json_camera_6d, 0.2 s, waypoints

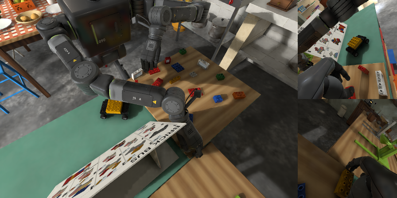R 153 173 560, 1 54 84, 60 67 -44, 83, tips 15 -2 124, 24 96 126, 6 96 125, -10 40 66, -21 39 60. L -7 -148 669, 0 55 84, 36 -78 51, 7, tips 15 -31 124, 15 -63 125, 6 -43 74, -10 -40 66, -22 -39 60. Base. Camera 592, -1 -55 -84
{"right": {"position": [0.153, 0.173, 0.560], "rotation": [0.802, -0.504, 0.320, 0.597, 0.671, -0.439], "gripper": 0.083, "thumb": [0.015, -0.002, 0.124], "index": [0.024, 0.096, 0.126], "middle": [0.006, 0.096, 0.125], "ring": [-0.010, 0.040, 0.066], "little": [-0.021, 0.039, 0.060]}, "left": {"position": [-0.007, -0.148, 0.669], "rotation": [-0.932, -0.301, 0.200, 0.361, -0.780, 0.510], "gripper": 0.007, "thumb": [0.015, -0.031, 0.124], "index": [0.015, -0.063, 0.125], "middle": [0.006, -0.043, 0.074], "ring": [-0.010, -0.040, 0.066], "little": [-0.022, -0.039, 0.060]}, "base": [0.000, 0.000, 0.000]}

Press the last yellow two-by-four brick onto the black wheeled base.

{"right": {"position": [0.153, 0.174, 0.560], "rotation": [0.802, -0.504, 0.320, 0.597, 0.671, -0.440], "gripper": 0.082, "thumb": [0.015, -0.001, 0.124], "index": [0.024, 0.095, 0.126], "middle": [0.006, 0.095, 0.125], "ring": [-0.010, 0.040, 0.066], "little": [-0.021, 0.039, 0.059]}, "left": {"position": [-0.007, -0.148, 0.669], "rotation": [-0.932, -0.301, 0.200, 0.362, -0.780, 0.510], "gripper": 0.008, "thumb": [0.015, -0.031, 0.124], "index": [0.016, -0.062, 0.125], "middle": [0.007, -0.044, 0.075], "ring": [-0.010, -0.040, 0.065], "little": [-0.022, -0.039, 0.060]}, "base": [0.000, 0.000, 0.000]}
